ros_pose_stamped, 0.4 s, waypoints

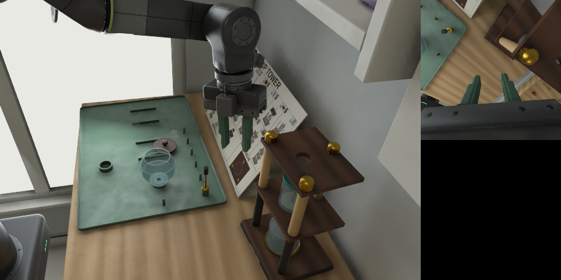R 602 23 290, 5 -18 -98, 74 -65 15, 36. Base. Camera 416 -498 734, 19 76 -62, 97 -22 3
pose: {position: {x: 0.6017, y: 0.0234, z: 0.2900}, orientation: {x: 0.909, y: 0.406, z: -0.014, w: 0.091}}
gripper: {position: 0.0361}
base: {forward: 0.0000, left: 0.0000, turn_left: 0.000}

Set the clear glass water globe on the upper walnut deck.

pose: {position: {x: 0.5724, y: 0.1504, z: 0.2492}, orientation: {x: 0.816, y: 0.526, z: -0.101, w: 0.217}}
gripper: {position: 0.0761}
